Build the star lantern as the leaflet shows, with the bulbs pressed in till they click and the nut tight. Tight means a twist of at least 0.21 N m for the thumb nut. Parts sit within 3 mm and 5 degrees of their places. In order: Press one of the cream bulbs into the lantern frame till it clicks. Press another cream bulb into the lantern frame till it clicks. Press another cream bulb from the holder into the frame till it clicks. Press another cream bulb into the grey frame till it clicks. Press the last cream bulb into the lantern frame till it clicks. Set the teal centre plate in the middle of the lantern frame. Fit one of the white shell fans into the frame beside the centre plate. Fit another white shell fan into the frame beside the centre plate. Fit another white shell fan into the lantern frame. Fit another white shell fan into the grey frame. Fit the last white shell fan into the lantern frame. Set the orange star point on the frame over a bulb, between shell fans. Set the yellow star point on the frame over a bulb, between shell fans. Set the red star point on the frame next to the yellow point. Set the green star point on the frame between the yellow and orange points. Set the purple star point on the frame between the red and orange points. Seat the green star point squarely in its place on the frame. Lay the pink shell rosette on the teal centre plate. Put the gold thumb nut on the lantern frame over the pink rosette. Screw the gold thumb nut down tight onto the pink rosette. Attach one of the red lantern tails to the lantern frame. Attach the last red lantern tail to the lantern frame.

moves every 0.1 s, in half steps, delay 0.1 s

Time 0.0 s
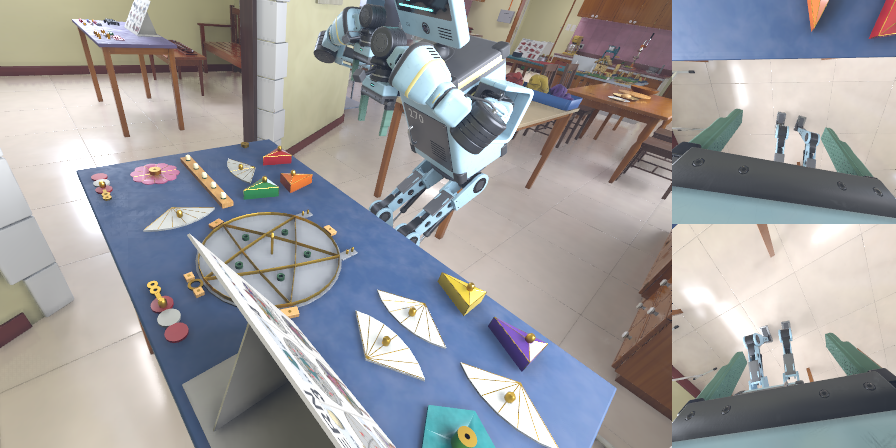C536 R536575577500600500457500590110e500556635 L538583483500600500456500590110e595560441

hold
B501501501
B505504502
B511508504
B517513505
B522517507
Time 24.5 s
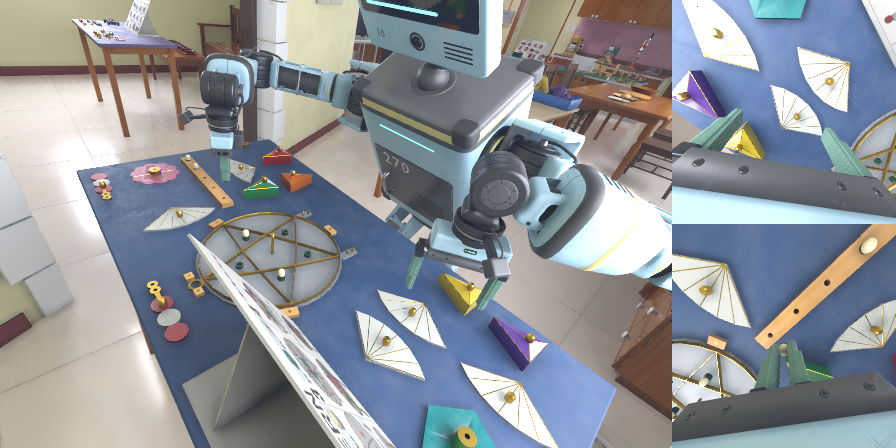C536 R447613436499600500484500599012e450561515 L561604345500600500404500527110e635561324

R584502426
R584502426e502492414
R586500424e507490412
R584500424e513494407
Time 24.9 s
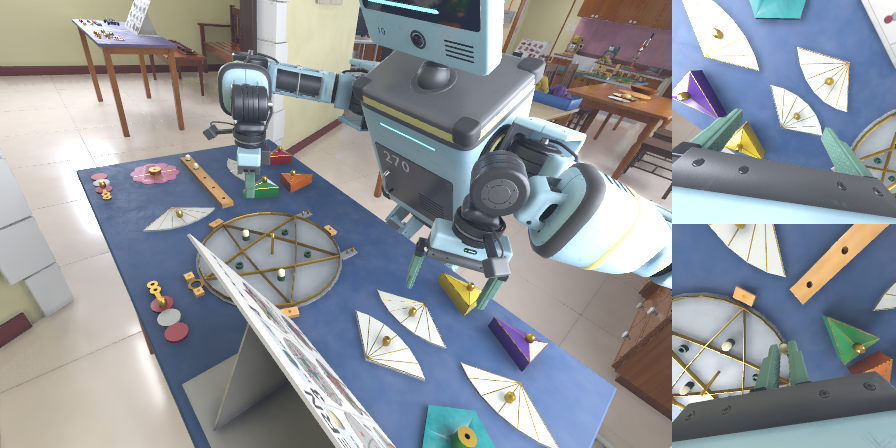C536 R466612419499600500484500599012e449560497 L561604345500600500404500527110e635561324

R584504426e519500405
R582500424e525496408
R584502426e531500409
R579500427e537498411
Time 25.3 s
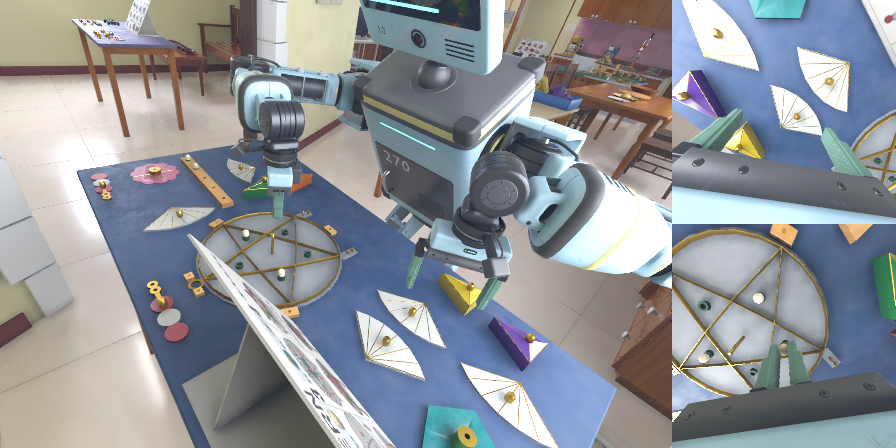C536 R485613402500600500484500599012e453559476 L561604345500600500404500527110e635561324

R575502433
R559510448
R540514464
R522518484
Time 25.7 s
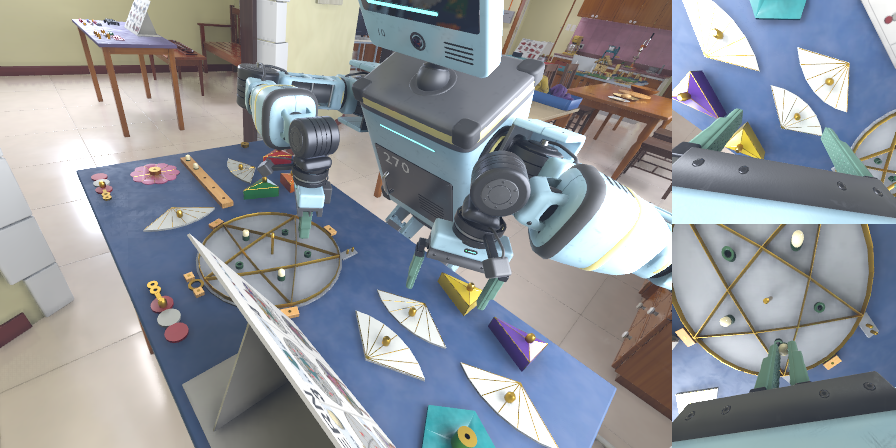C536 R500614389500600500484500599012e462560458 L562604345500600500404500527110e635561324

R509514495
R502508500 L500500500
hold
hold
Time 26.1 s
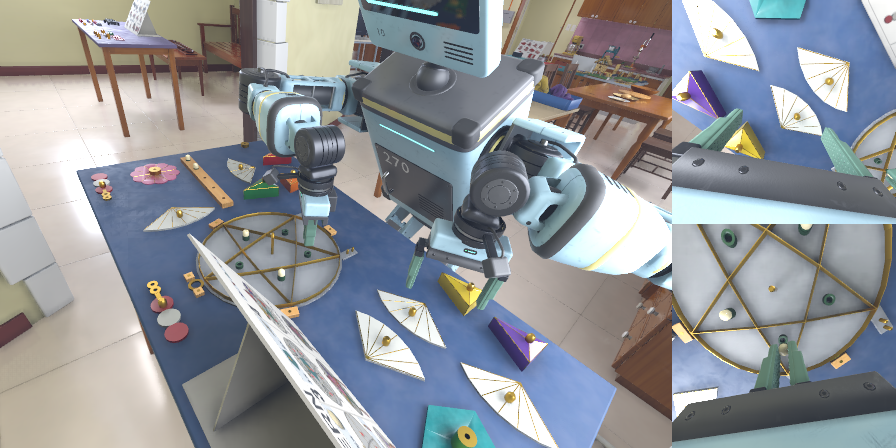C536 R502617388500600500484500599012e463561455 L561604345500600500404500527110e635561324

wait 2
R500508500
R502516500
R502518500
R502516500
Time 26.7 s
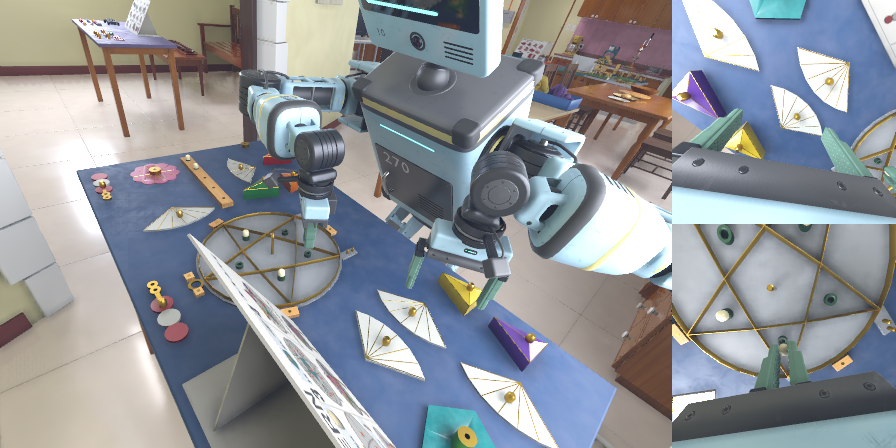C536 R502619388500600500484500599012e463562455 L561604345500600500404500527110e635561324

R502514498
R502514498
R500514500
R500514500
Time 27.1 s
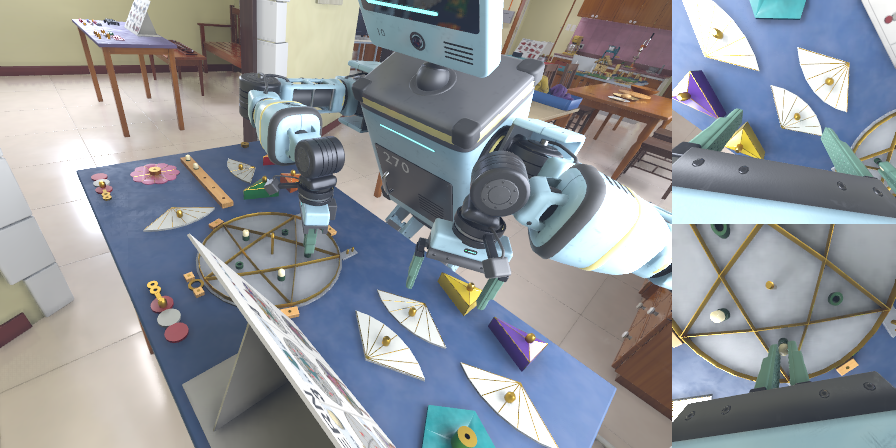C536 R502622388500600500484500599012e463564454 L562604345500600500404500527110e635561324

R500516502
R500516502
hold
hold
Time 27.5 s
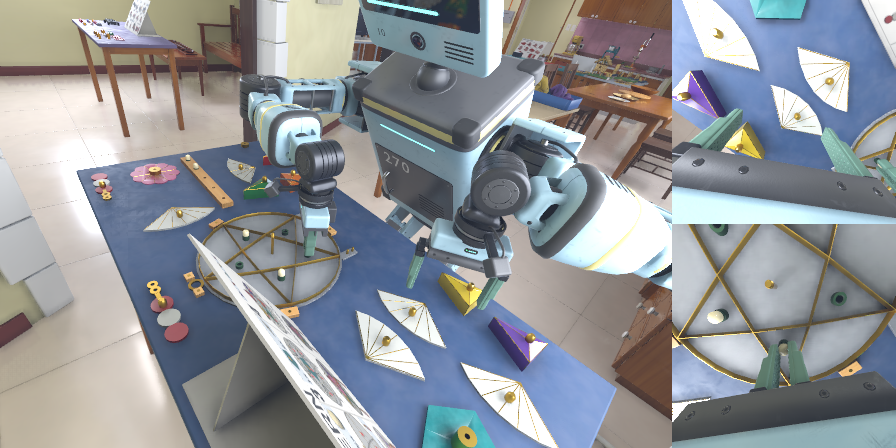C536 R502624388499600499484501599012e463565454 L562604345500600500404500527110e635561324

R498510502
R500506504
R500504504
hold
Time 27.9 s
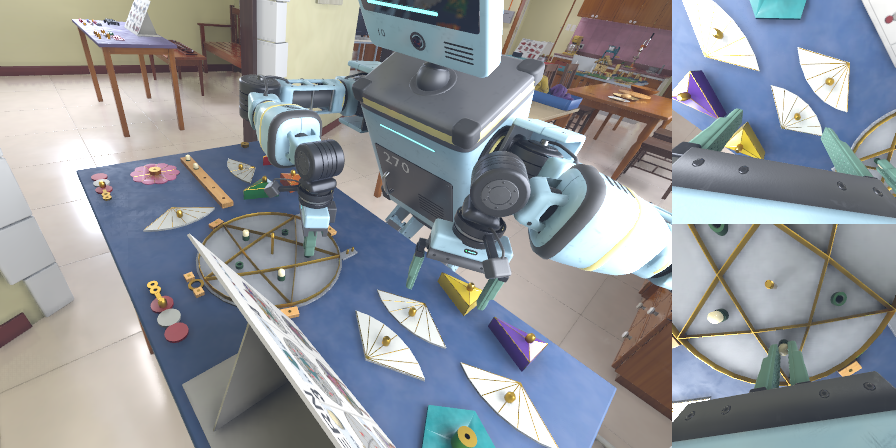C536 R502624388500600499484501599012e463565454 L562604345500600500404500527110e635561324

hold
R500500500500500500500
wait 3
R500500502500500500519
hold
R500500500
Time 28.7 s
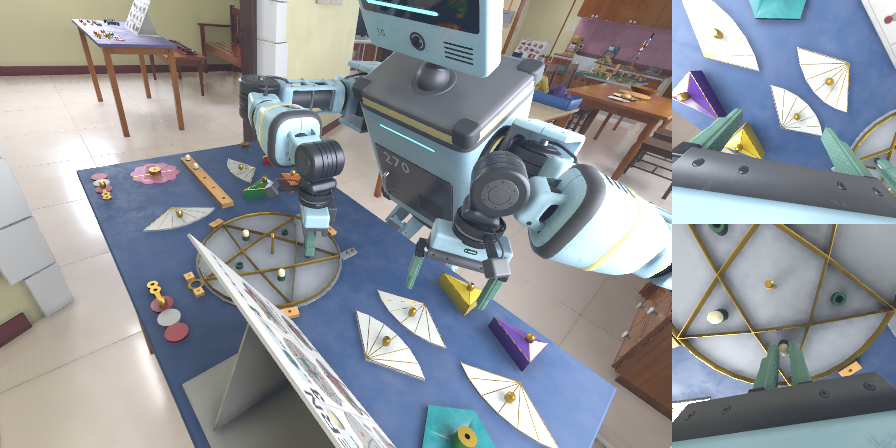C536 R502624388500600499484501599022e463565454 L561604345500600500404500527110e635561324

hold
R500494500
R498478502
R489460511502502498500
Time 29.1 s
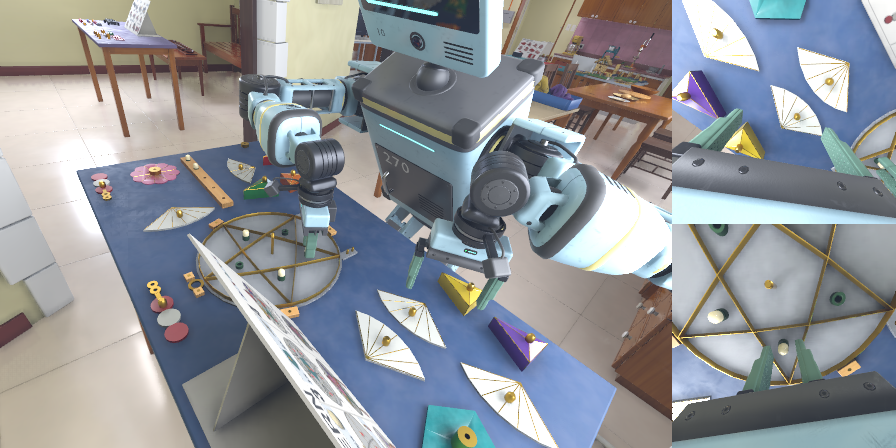C536 R502623388500600499484501599031e463565454 L561604345500600500404500527110e635561324

R467448531
R445452553500502500500
R426472575500504500500
R415490584500504500500
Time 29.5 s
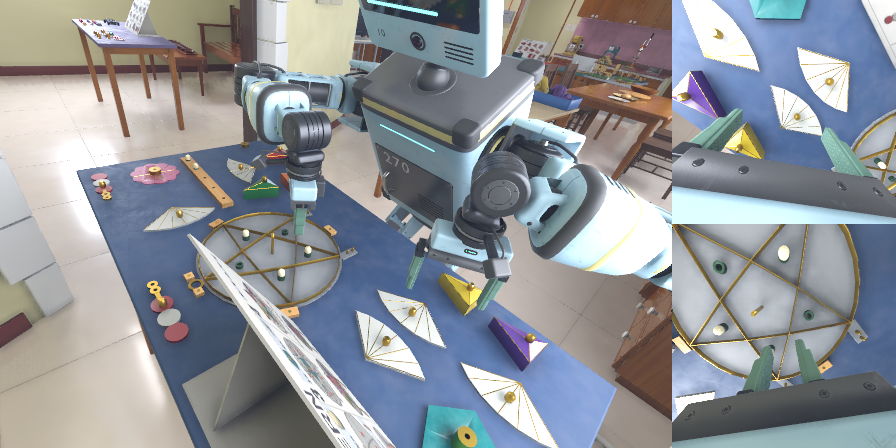C536 R493613396500600500485500599031e459560462 L562604345500600500404500527110e635561324

R411500584500504500500
R414504580502506500500e472500602
R414504578502506500500e480498601
R414500578500506500500
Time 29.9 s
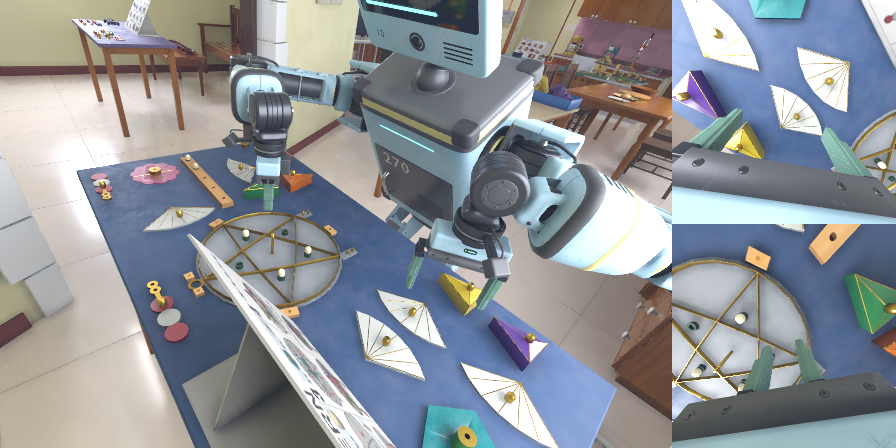C536 R474613415500600500489500599031e450560486 L561604345500600500404500527110e635562324

R410498580500506500500
R410500580502506500500
R410500580502506500500
R412500578500506500500e510500581
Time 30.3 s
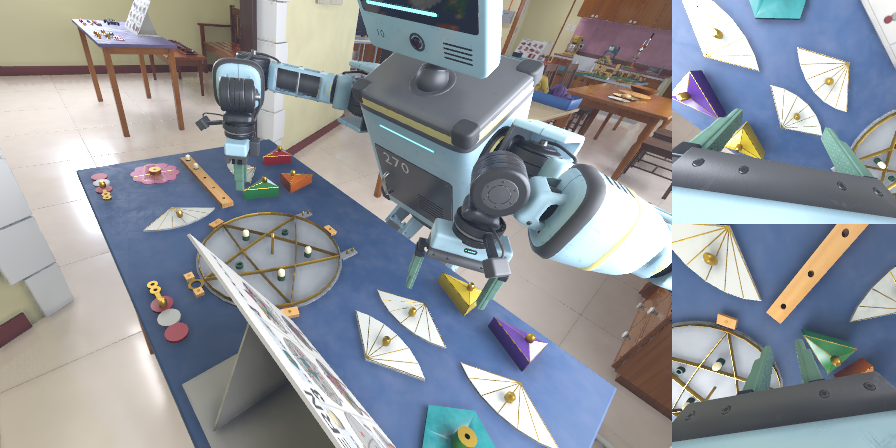C536 R454612433501600500494500600031e449562507 L561604345500600500404500527110e635562324

R410498582500506502500e513498574
R412498582502506502500e515502568
R412500582502506500500e515504554
R412500576500506500500e514502544
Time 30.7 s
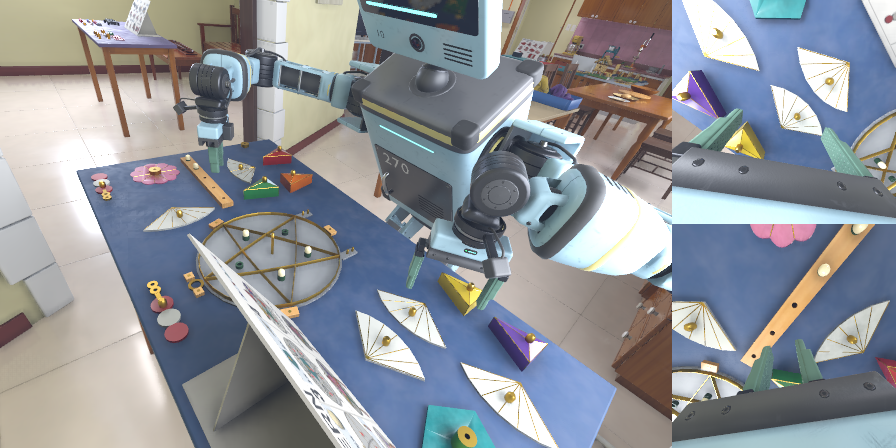C536 R434612451500600500498500600031e451563524 L561604345500600500404500527110e635562324

R419504572e512504537
R434508562
R456516542502502502500
R474520524
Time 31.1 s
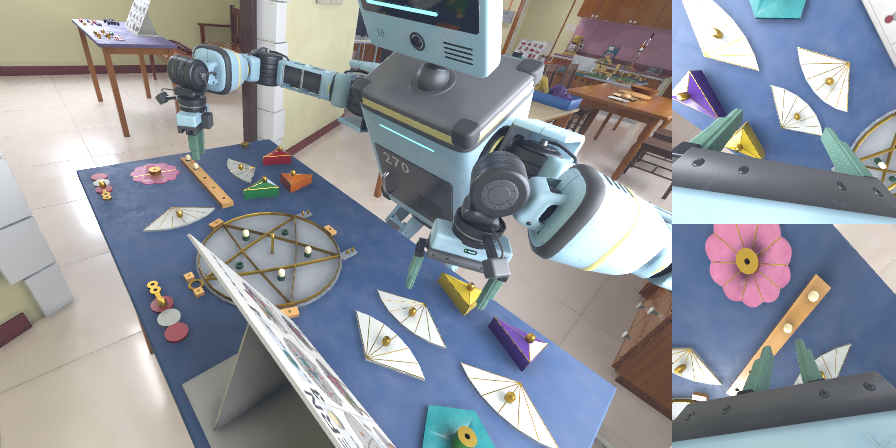C536 R418613465500600500501500600031e454563533 L561604345500600500404500527110e635561324

R491518509
R498510502
hold
hold
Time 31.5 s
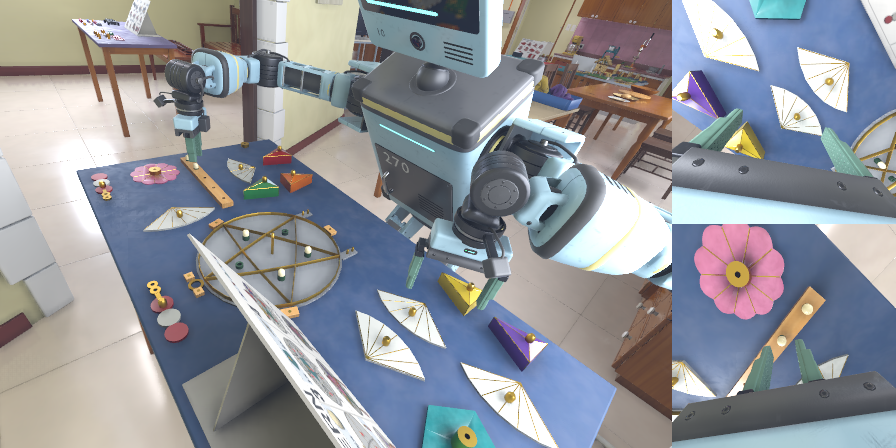C536 R416617468500600500501500600031e455565534 L561604345500600500404500527110e635561324

hold
R500508498
R498518496498500498500
R498524496
R498526496
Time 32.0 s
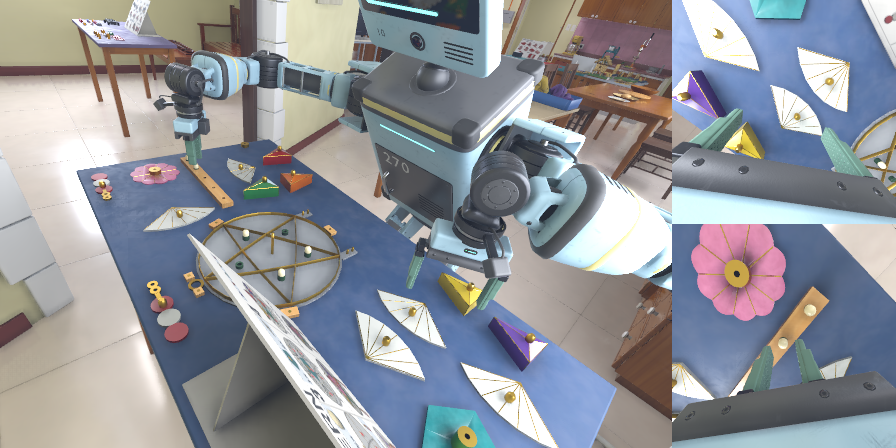C536 R415619467501600500501500600031e455565533 L562604345500600500404500527110e635561324

R500520498
R500512500
R500506500
hold
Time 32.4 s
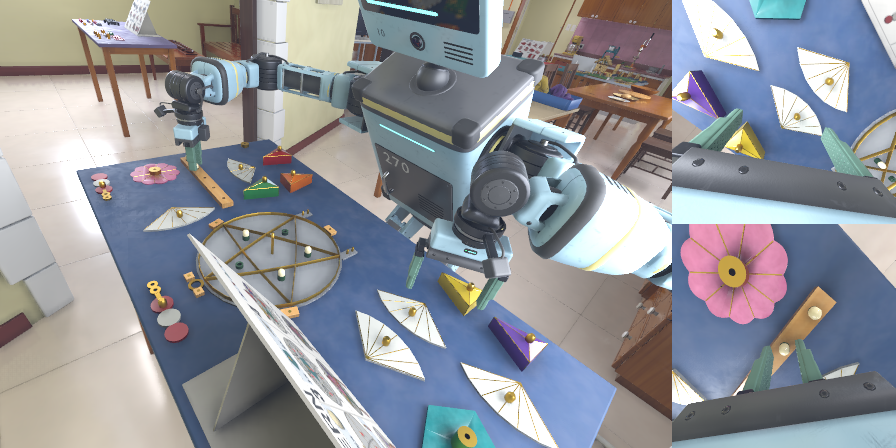C536 R415623467501600500501500600031e454567533 L561604345500600500404500527110e635561324

hold
hold
R500500500500500500468
hold
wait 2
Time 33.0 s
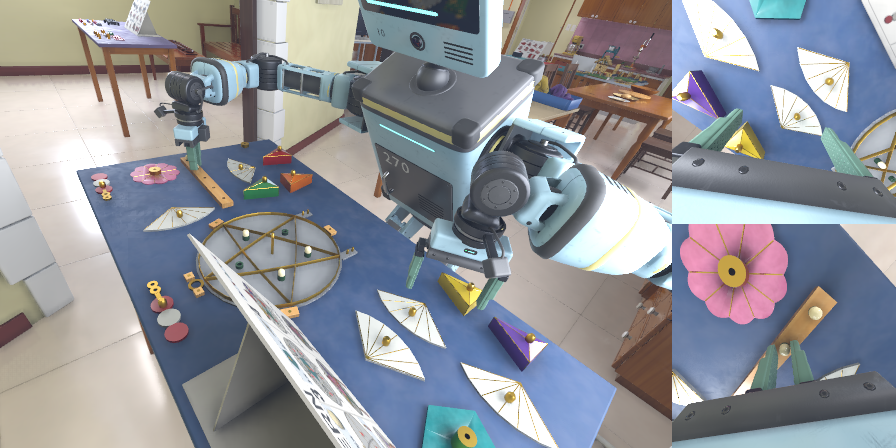C536 R415623467501600500501500600013e454567533 L561604345500600500404500527110e635561324

hold
hold
R500490500
R502470498
R515458485
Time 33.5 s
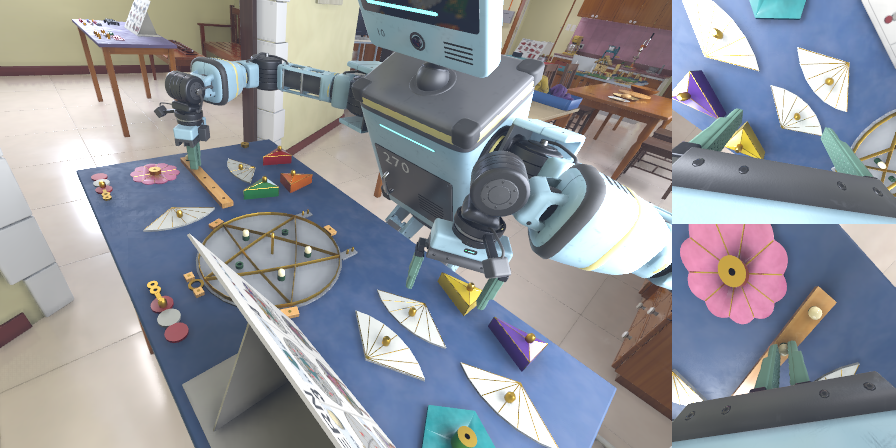C536 R415622467501600500501500600012e454567533 L561604345500600500404500527110e635561324

R540456464
R562466444e492484477
R579486431e489486469
R590498424500500500500
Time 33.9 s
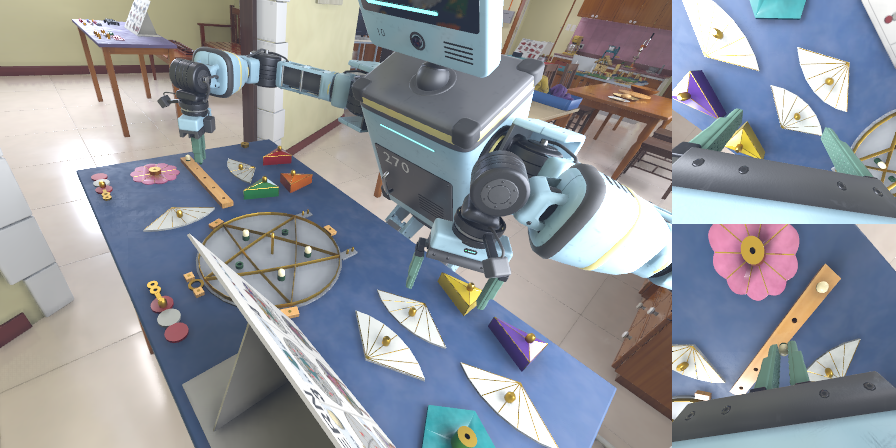C536 R423614459500600500501500600012e453564530 L561604345500600500404500527110e635561324

R592502425
R592500421
R590502422
R588500424e489494427
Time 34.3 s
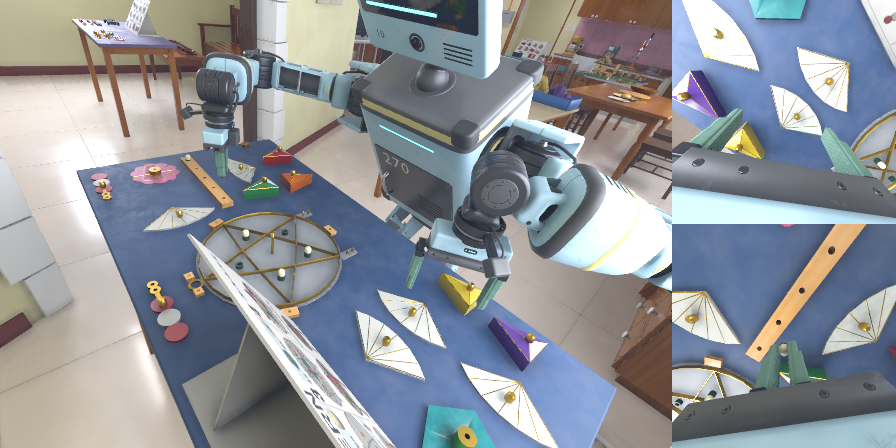C536 R444614442500600500501500600012e450563519 L561604345500600500404500527110e635562324

R588498424e494486421
R588496426
R590498426
R590502426
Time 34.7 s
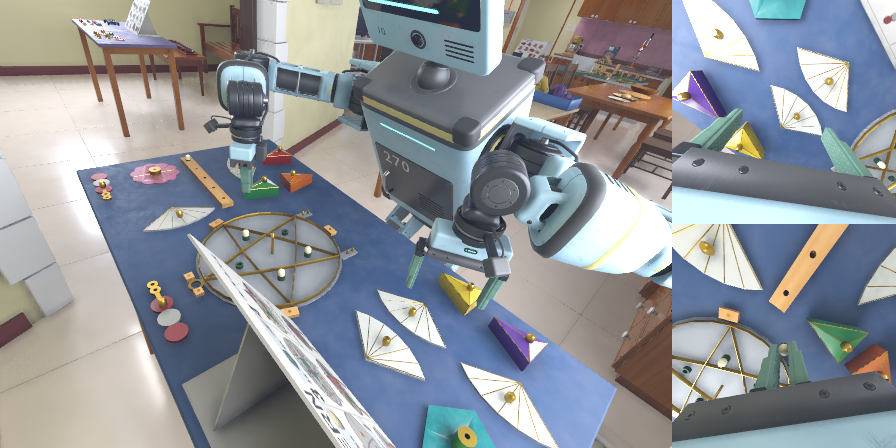C536 R463613425500600500501500600012e449561501 L561604345500600500404500527110e635561324

R588498426500500500500
R576504437
R559512454e516498437
R535516471
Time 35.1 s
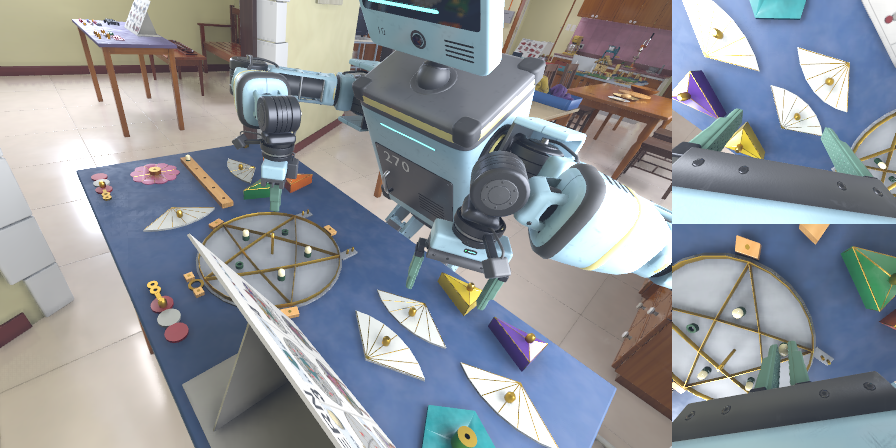C536 R482613410500600500502500600012e452561480 L562604345500600500404500527110e635561324

R515516485
R505514494
hold
hold
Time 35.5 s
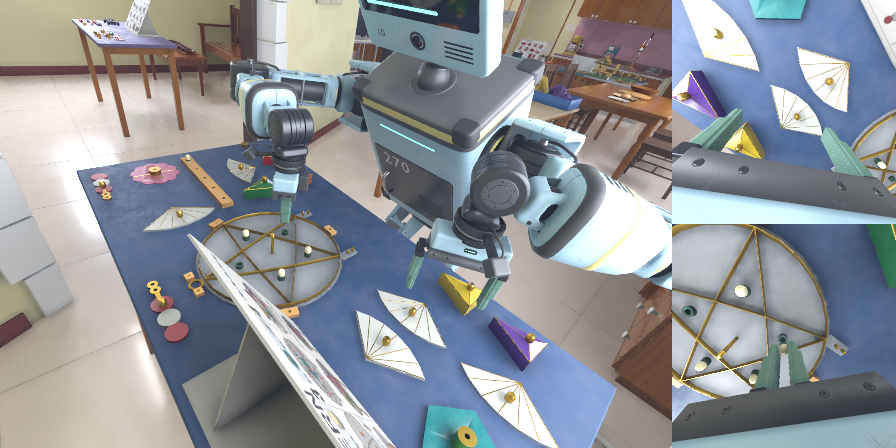C536 R487617405500600500502500600012e453562475 L561604345500600500404500527110e635561324

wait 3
R500508500
R500516498
R500518498
R500514498
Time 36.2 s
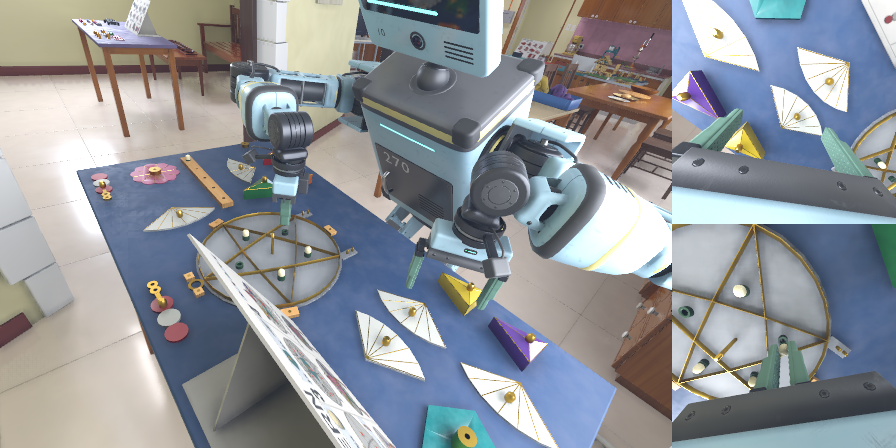C536 R487619405500600500502500600012e453563475 L561604345500600500404500527110e635561324

R500512500
R500514500
R500514500
R500514500
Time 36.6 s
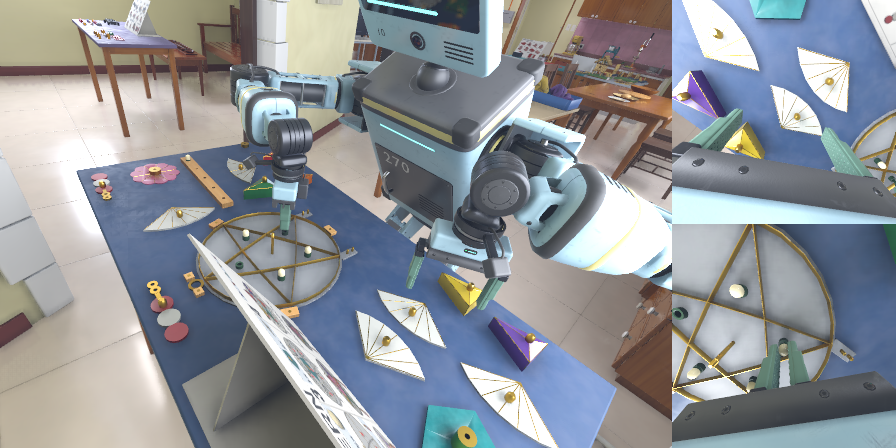C536 R487622405500600500501500600012e453565474 L562604345500600500404500527110e635561324

R500516500
R500518502
R498514502
R498512502
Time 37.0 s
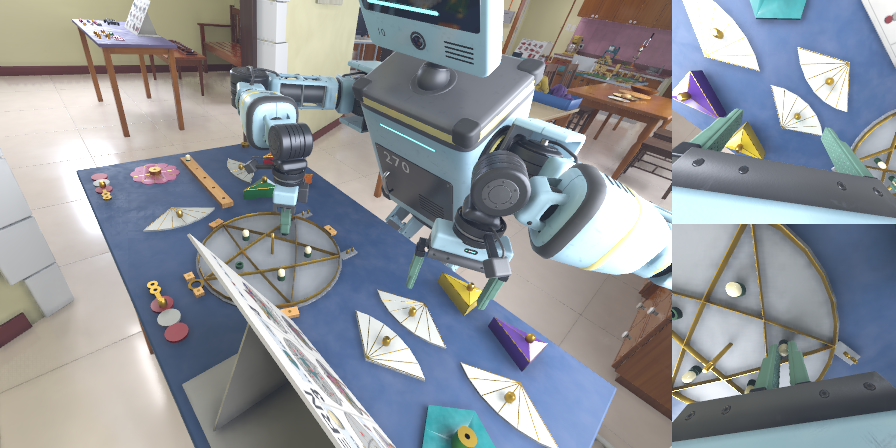C536 R488624405500600499501501600012e453566474 L562604345500600500404500527110e635561324

R498508502
R498502502
R498500502
hold
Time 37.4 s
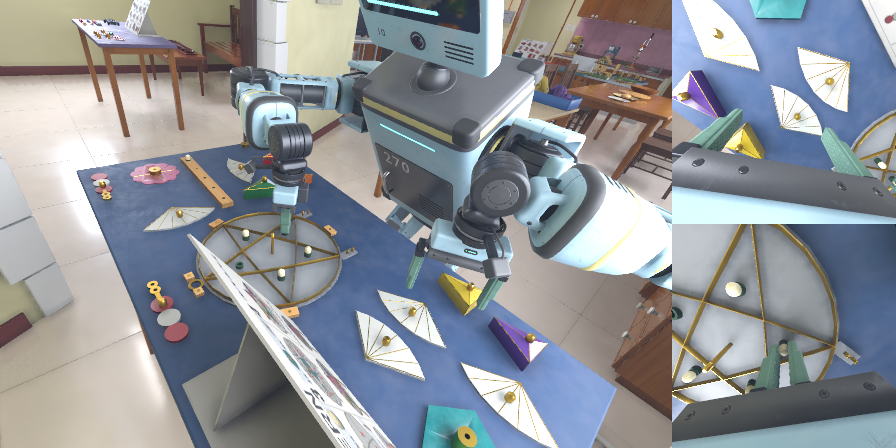C536 R488624405500600500501500600012e453566474 L562604345500600500404500527110e635561324

hold
R498500502500500500519
hold
hold
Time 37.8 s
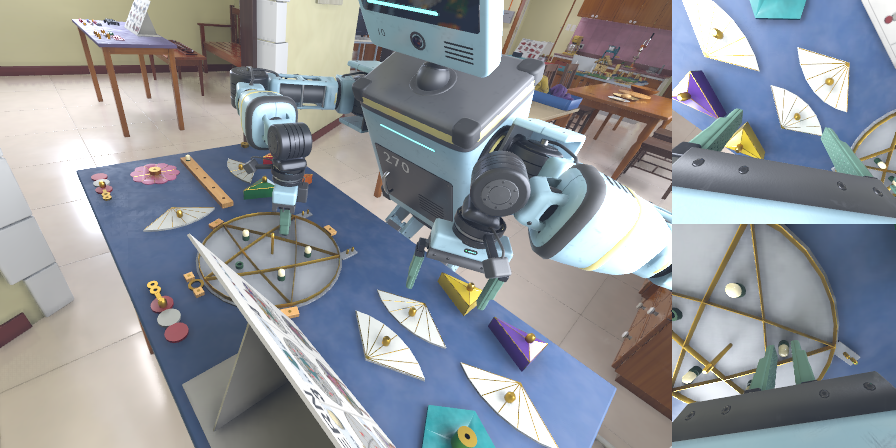C536 R487624405501600499502501600028e453566475 L561604345500600500404500527110e635561324

R500500500
R500490500
R498474500
R485460511
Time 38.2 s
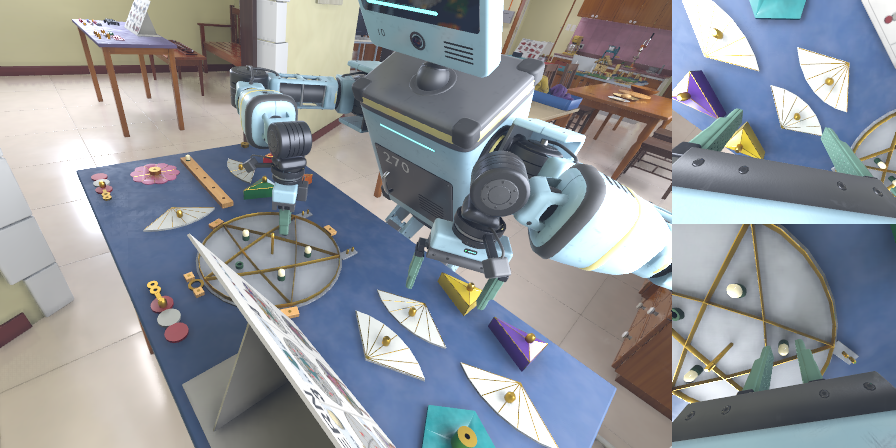C536 R487622405501600500501500600031e453565475 L561604345500600500404500527110e635561324

R463450531
R443458551500502500500
R427476567e484486585
R418490574502502500500e487492591 Le498500498
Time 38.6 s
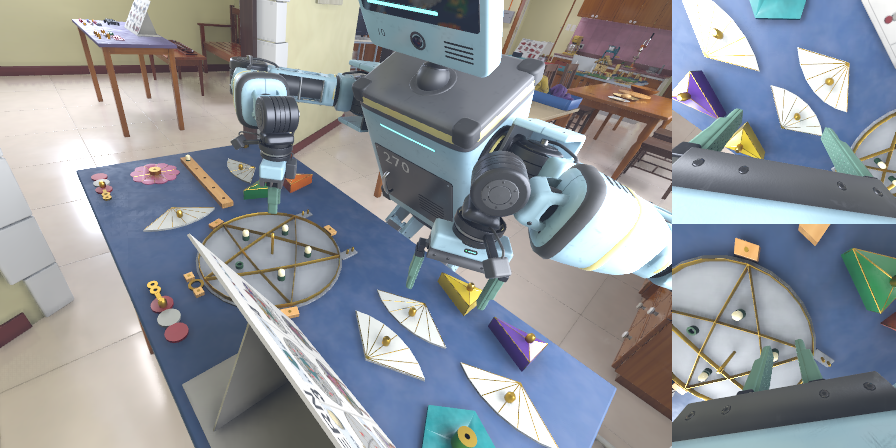C536 R478613413500600499502501600031e451561483 L562604345500600500404500527110e635561324

R416498576e491500596
R414500576500504500500e497506592
R412496576
R414500578500502500500
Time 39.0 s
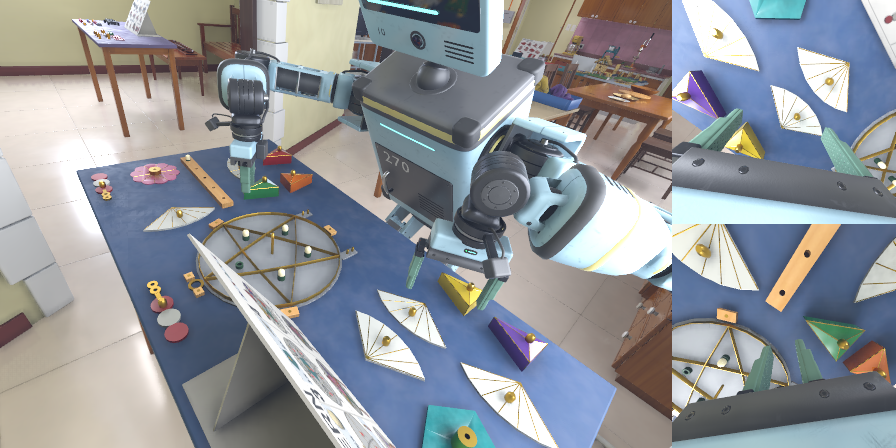C536 R459612430500600499504501600031e449561505 L561604345500600500404500527110e635562324

R414502578502504500500
R416500576
R416500576500504500500
R416500576
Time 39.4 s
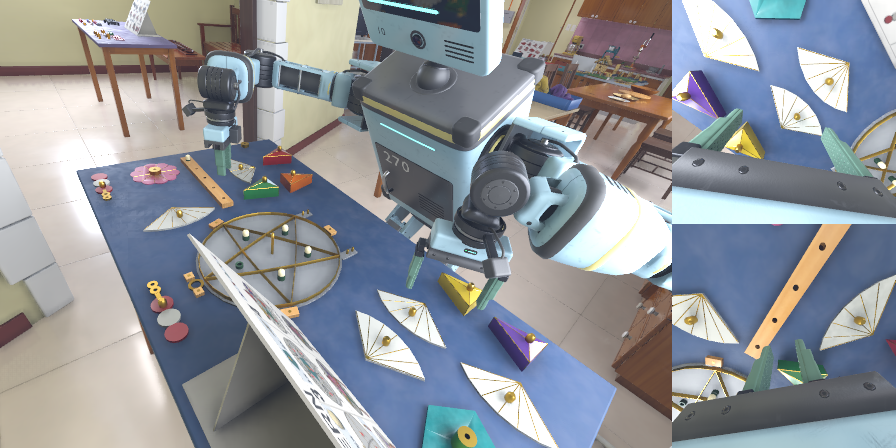C536 R440612448501600500506500600031e451563522 L561604345500600500404500527110e635561324

R416500576502502502500e515496548
R414498576502504502500
R412496574
R421498571500502500500
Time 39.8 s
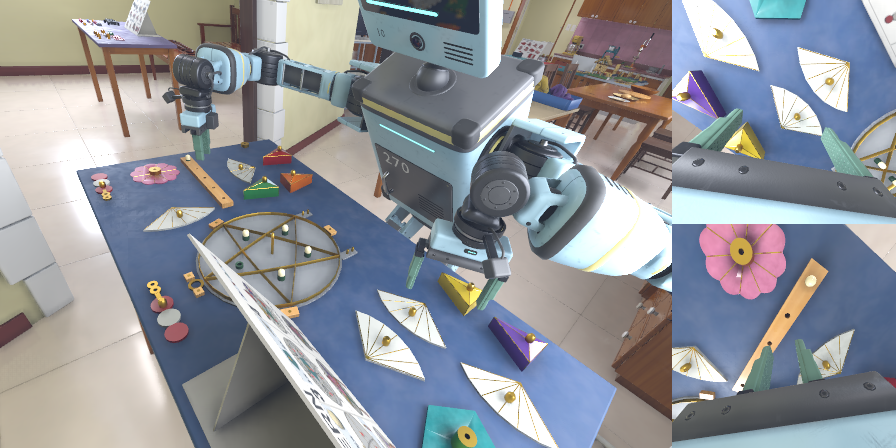C536 R421612465500600500509500600031e454563533 L562604345500600500404500527110e635562324

R431504566
R449510551
R467518531500502502500
R485520515
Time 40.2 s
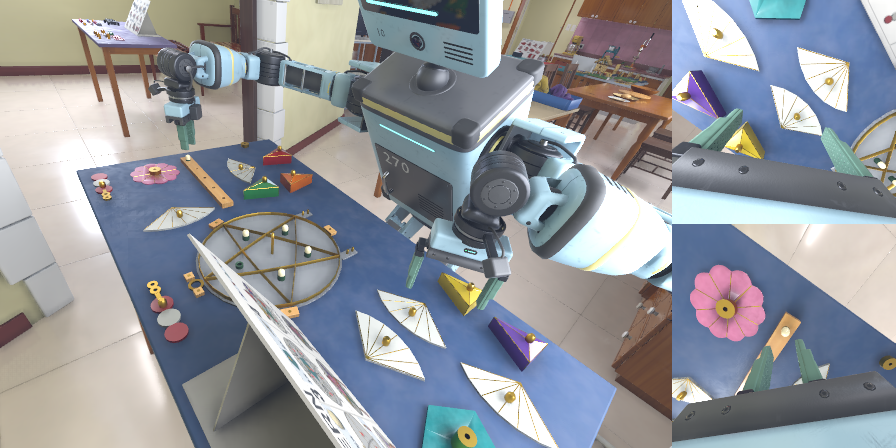C536 R407613478501600499510501600031e456564537 L561604345500600500404500527110e635562324

R496514504
R500506500
hold
hold
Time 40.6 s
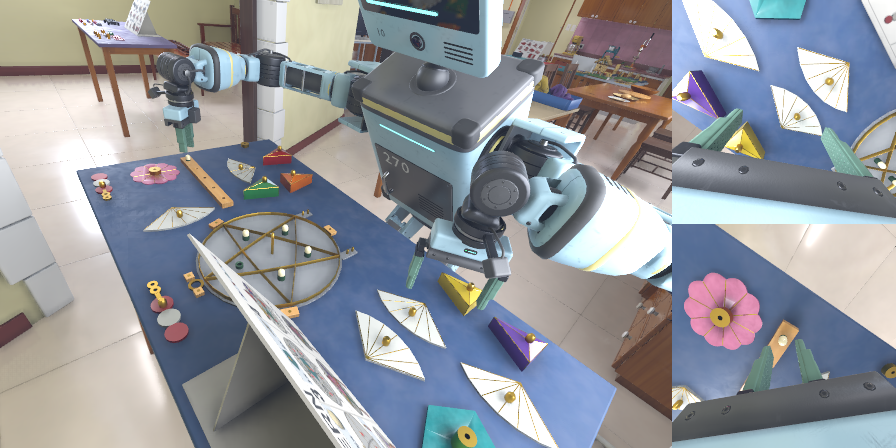C536 R406616479500600499510501599031e456565537 L561604345500600500404500527110e635562324

hold
R500512496502500500500
R503522494
R500528496
R500530500
